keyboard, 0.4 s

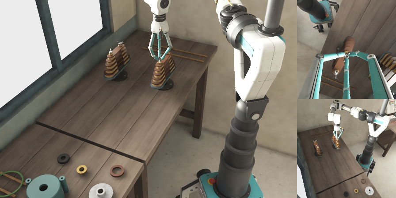R 35 848 1379, 0 100 0, -88 0 47, 13, tips 0 -13 199, 11 6 200, -11 6 200. Base. Camera 1051, -2 63 78, 100 3 0

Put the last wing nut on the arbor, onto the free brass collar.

> d1 f6 x13
